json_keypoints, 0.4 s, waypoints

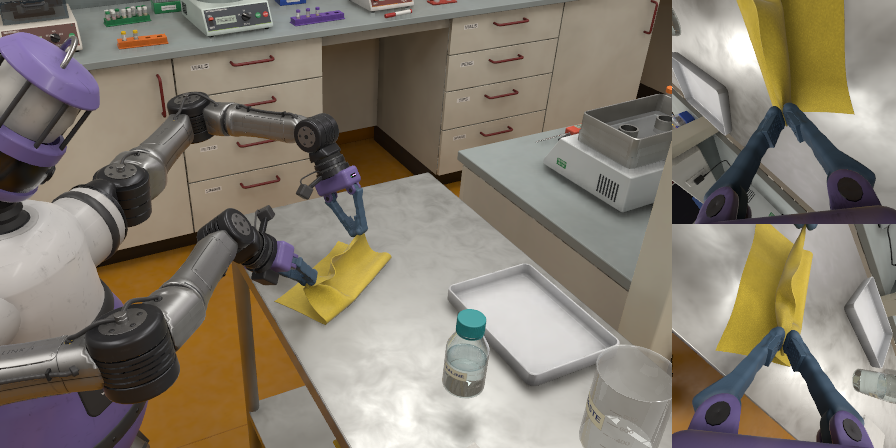R 391 303 69, 42 59 -70, 90 -17 40, 1. L 424 491 66, 51 -23 -83, -82 15 -55, 1. Camera 801 -643 842, -29 79 -54, 94 35 0
{"right": {"points": [340.8, 232.3, 152.8, 381.3, 304.4, 65.2, 400.4, 300.8, 73.6]}, "left": {"points": [362.9, 518.8, 165.5, 415.0, 492.5, 60.1, 432.5, 489.2, 71.8]}}

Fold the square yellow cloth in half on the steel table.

{"right": {"points": [337.3, 233.3, 149.6, 379.2, 304.8, 62.3, 397.2, 301.4, 70.5]}, "left": {"points": [358.5, 520.5, 162.6, 412.3, 493.6, 58.3, 428.6, 490.6, 69.4]}}
